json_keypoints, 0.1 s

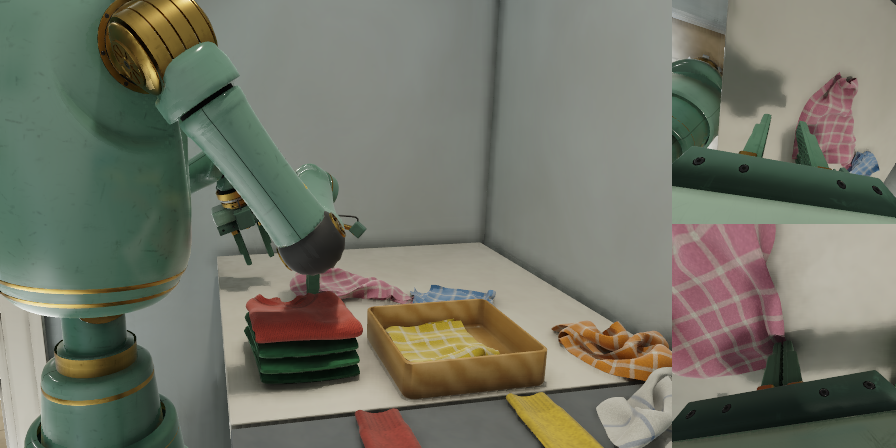R 384 -68 814, 1 3 -100, -41 -91 -3, 2. L 344 68 870, 33 -3 -94, 86 -39 32, 36. Base. Camera -233 -977 1222, 58 78 -24, 81 -59 1
{"right": {"points": [382.2, -71.5, 934.4, 388.0, -58.0, 814.8, 379.2, -77.8, 814.1]}, "left": {"points": [303.8, 72.1, 983.2, 368.1, 57.2, 879.1, 319.6, 78.9, 861.2]}, "base": [0.0, 0.0, 0.000]}

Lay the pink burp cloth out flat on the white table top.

{"right": {"points": [382.9, -70.4, 932.0, 388.3, -57.7, 812.4, 380.1, -76.0, 811.7]}, "left": {"points": [304.1, 72.1, 983.1, 368.3, 57.2, 879.0, 319.9, 79.0, 861.1]}, "base": [0.1, 0.1, 0.000]}
